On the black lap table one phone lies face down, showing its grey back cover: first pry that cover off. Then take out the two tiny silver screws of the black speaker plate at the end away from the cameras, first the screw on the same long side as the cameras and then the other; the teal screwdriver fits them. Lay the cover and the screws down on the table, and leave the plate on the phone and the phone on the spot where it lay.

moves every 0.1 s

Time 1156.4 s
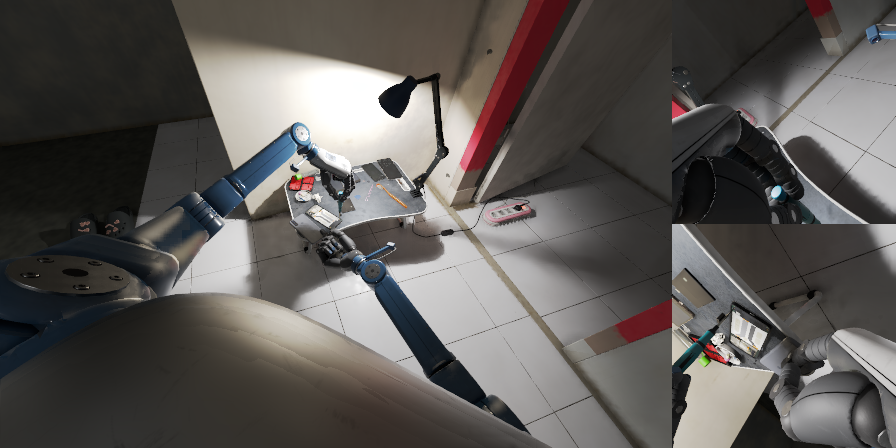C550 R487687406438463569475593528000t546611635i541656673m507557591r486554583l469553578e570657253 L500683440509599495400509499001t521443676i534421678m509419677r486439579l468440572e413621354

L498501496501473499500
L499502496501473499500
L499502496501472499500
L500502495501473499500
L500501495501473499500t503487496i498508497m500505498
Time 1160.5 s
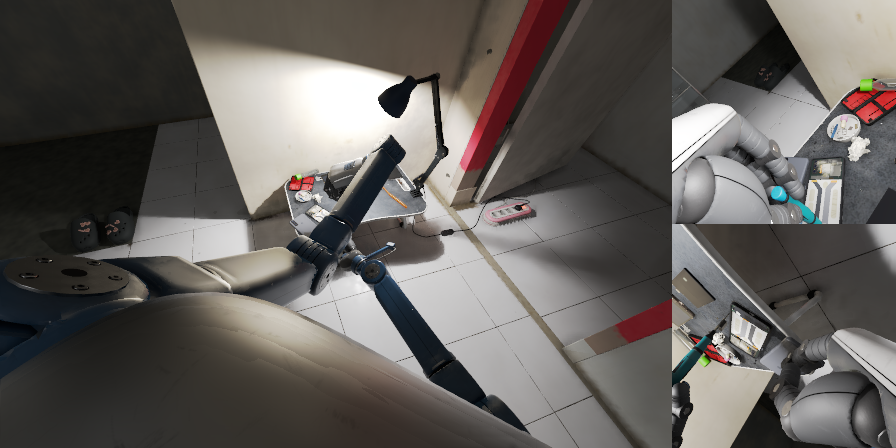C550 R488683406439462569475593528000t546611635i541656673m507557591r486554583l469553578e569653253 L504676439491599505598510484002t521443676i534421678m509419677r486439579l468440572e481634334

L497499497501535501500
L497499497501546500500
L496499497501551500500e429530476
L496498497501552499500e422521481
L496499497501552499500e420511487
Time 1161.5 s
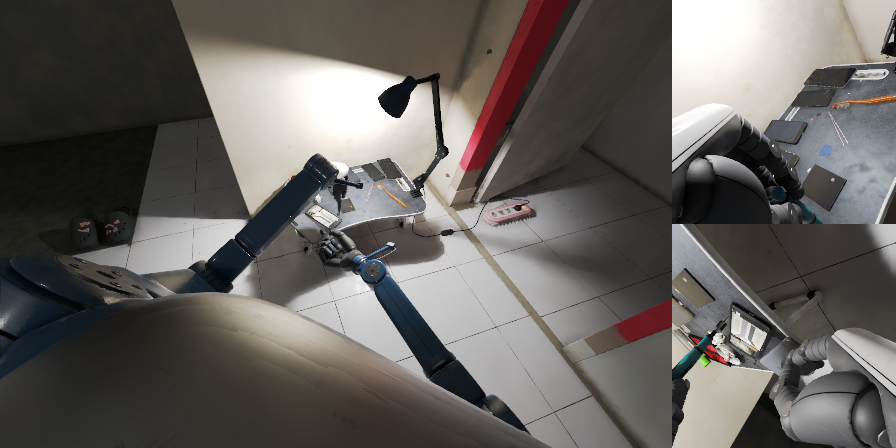C550 R488683406439463570475593528000t546611635i541656673m507557591r486554583l469553578e570653253 L502677438503600509471509405002t521443676i534421678m509419677r486439579l468440572e415643326

L497497501499537496500
L497497502499536497500
L497497503500534497500
L498497502499533497500
L498497503499533497500
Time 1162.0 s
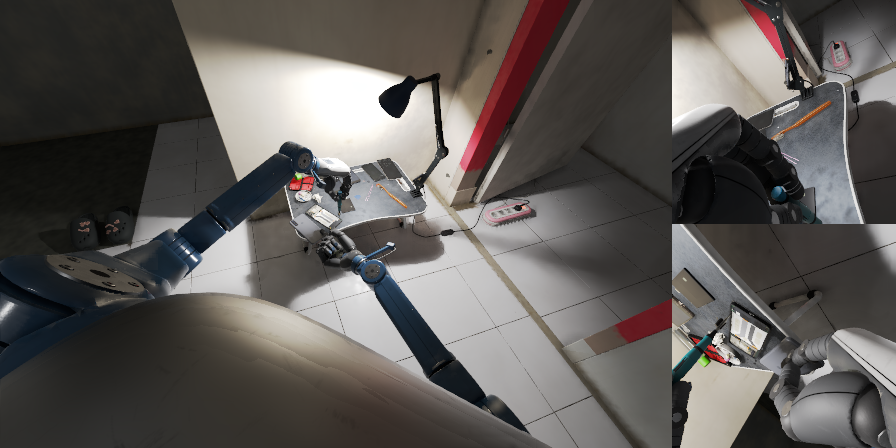C550 R487687406438463569475593528000t546611635i541656673m507557591r486554583l469553578e570657253 L500681438508600503419508443002t521443676i534421678m509419677r486439579l468440572e400632338

L500497503499533498500e510478527
L500497503499533498500e518478530
L500497504499534499500
L500497504499537499500
L502497503499539500500
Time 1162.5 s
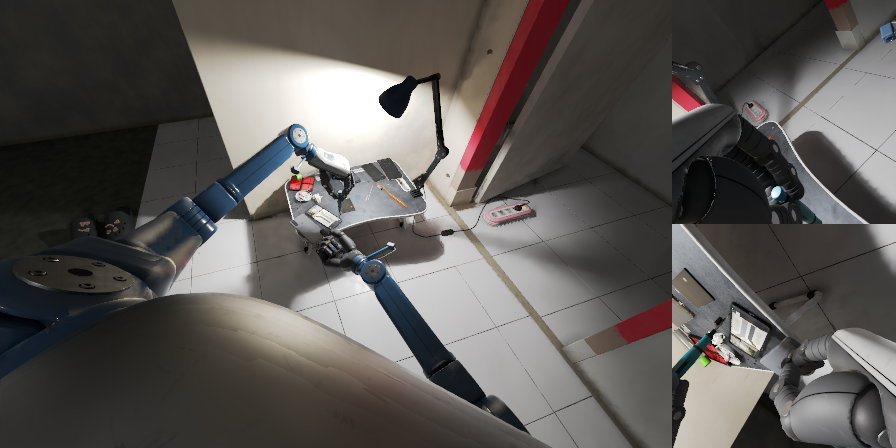C550 R487687406438463569475593528000t546611635i541656673m507557591r486554583l469553578e570657253 L500681440509599497401510504002t521443676i534421678m509419677r486439579l468440572e411621353

L502496503499537500500
L503496502499534501500
L503497501499526501500
L502497500499518502500
L500498499499510502500
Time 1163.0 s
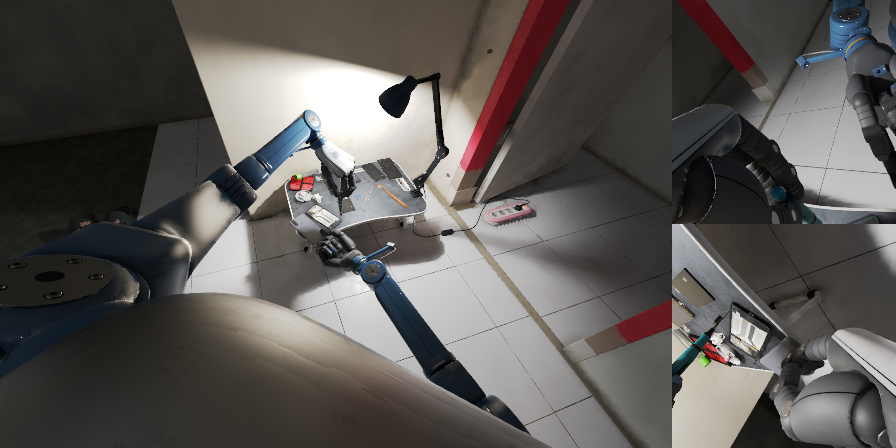C550 R487687406438462569475593528000t546611635i541656673m507557591r486554583l469553578e570657253 L501681440507599491417511555002t521443676i534421678m509419677r486439579l468440572e435609366

L501498499
L500500499
hold
L500500499
hold
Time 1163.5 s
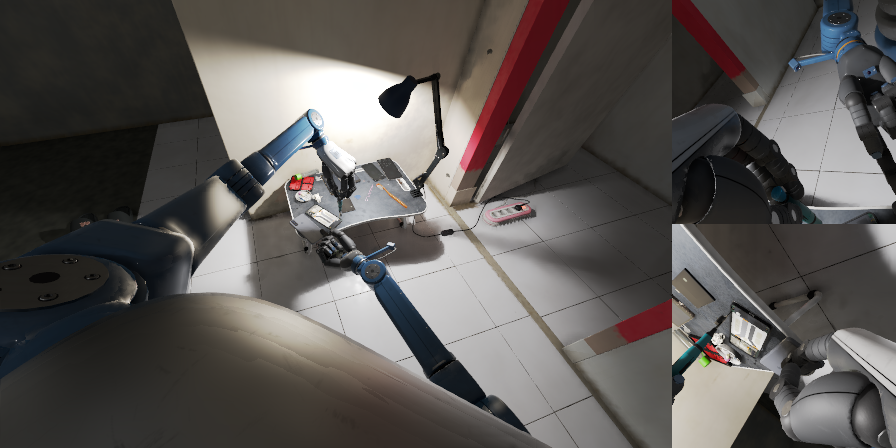C550 R487687406438463569475593528000t546611635i541656673m507557591r486554583l469553578e570657253 L501682440506599490419510557002t521443676i534421678m509419677r486439579l468440572e438607367

hold
L500498499
L500499498
hold
hold
hold
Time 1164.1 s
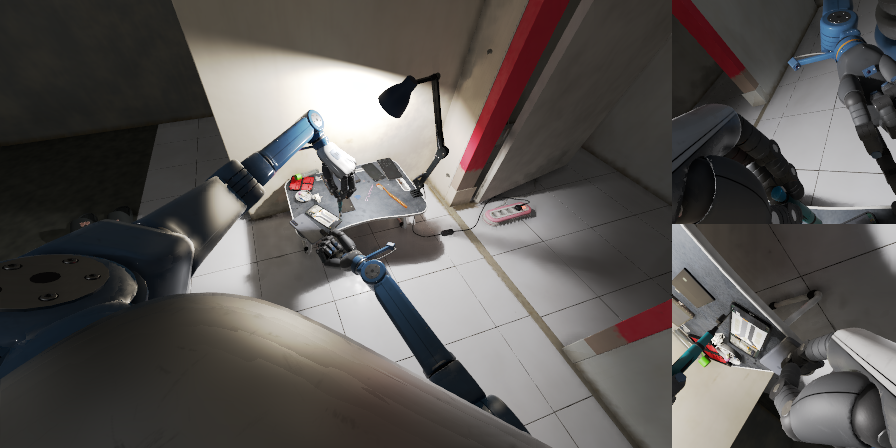C550 R487687406438463569475593528000t546611635i541656673m507557591r486554583l469553578e570657253 L501682440506599490419510557002t521443676i534421678m509419677r486439579l468440572e438607367

L500498500
hold
hold
hold
L500499499
hold
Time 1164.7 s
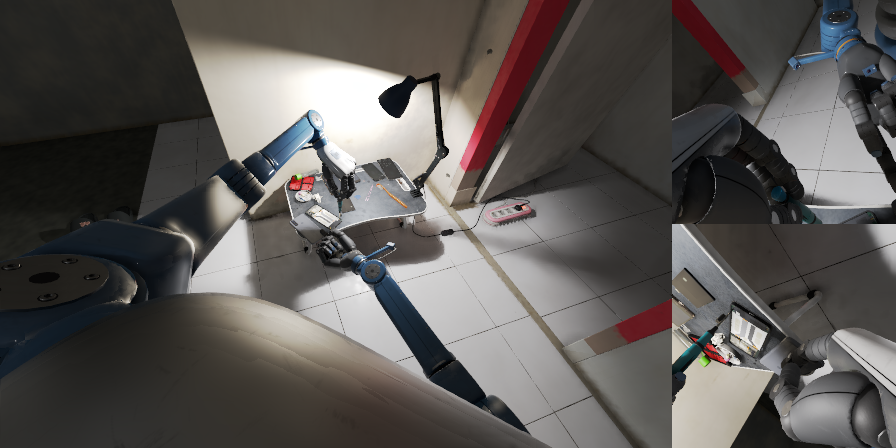C550 R487687406438463569475593528000t546611635i541656673m507557591r486554583l469553578e570657253 L501683441506599490419510557002t521443676i534421678m509419677r486439579l468440572e439607367

L500498499
hold
hold
L500498499
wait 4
L500499499
hold
L500500499
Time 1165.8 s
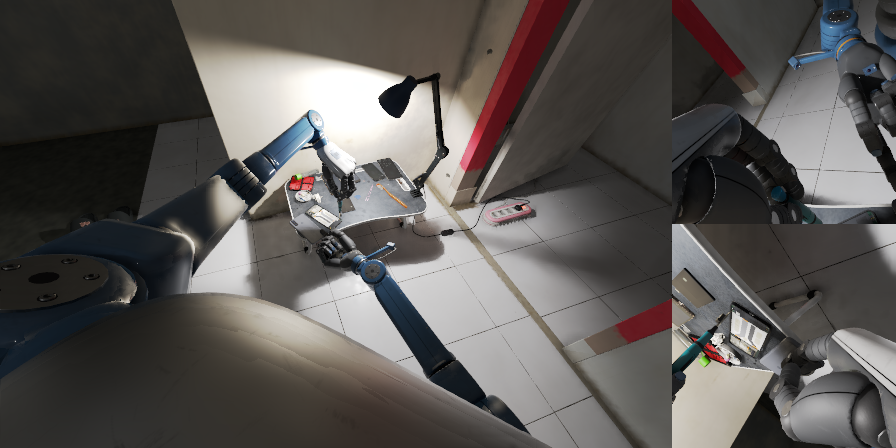C550 R487687406438463569475593528000t546611635i541656673m507557591r486554583l469553578e570657253 L501683441506599490419510557002t521443676i534421678m509419677r486439579l468440572e439607367

hold
L500501499
hold
hold
L500501498
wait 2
L499501498500494500500
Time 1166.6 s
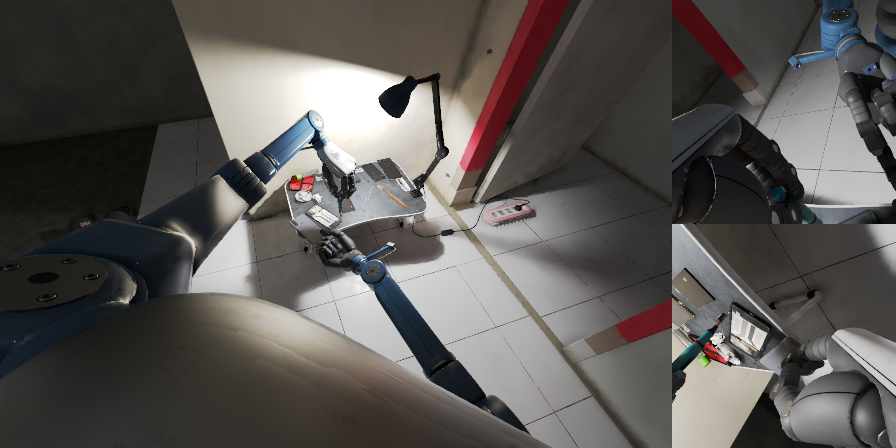C550 R487687406438463569475593528000t546611635i541656673m507557591r486554583l469553578e570657253 L501683441506599490419510557001t521443676i534421678m509419677r486439579l468440572e440607367

L499501498500488500500
L497501497501481500500
L498501496501475500500
L497501496500473499500e456522477
L498501496500473499500e460519476
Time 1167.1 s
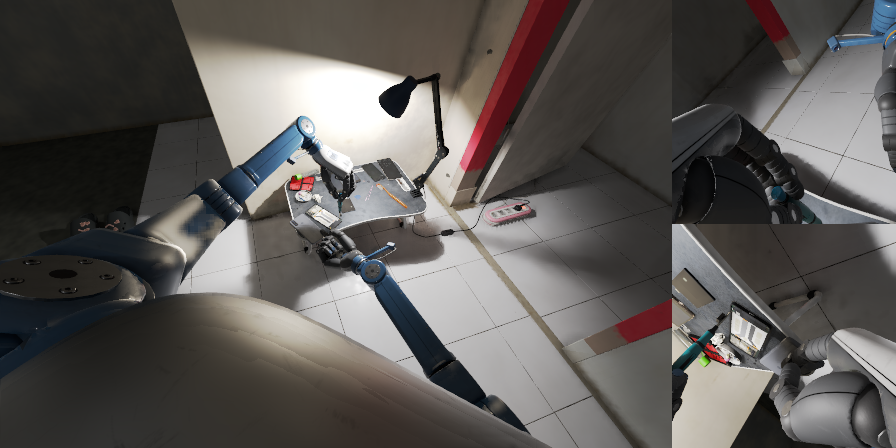C550 R487687406438463569475593528000t546611635i541656673m507557591r486554583l469553578e570657253 L500683440508599493403509524001t521443676i534421678m509419677r486439579l468440572e421617359

L497501496500473499500
L498501496501472499500
L498501496501472499500t502487495m500504499
L499501495501473499500
L499501495501473499500
